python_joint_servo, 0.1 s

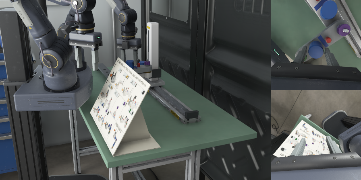R joints 16 -23 -14 118 -23 75 97, 209 -402 332, 0 0 -100, -84 54 0, 60. L joints -38 30 -6 112 -21 51 110, 366 38 219, 2 3 -100, 89 -46 0, 51. Torso joints 581. Base. Camera 346 -1575 664, 3 94 -34, 100 -3 -2
right.servo_j([0.281, -0.395, -0.243, 2.062, -0.408, 1.307, 1.700])
right.gripper.move(0.060)
left.servo_j([-0.667, 0.528, -0.108, 1.960, -0.360, 0.883, 1.917])
left.gripper.move(0.051)
torso.move(0.581)
base.move(0.000, 0.000, 0.000)

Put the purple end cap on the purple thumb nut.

left.servo_j([-0.656, 0.459, -0.096, 1.942, -0.318, 0.954, 1.894])
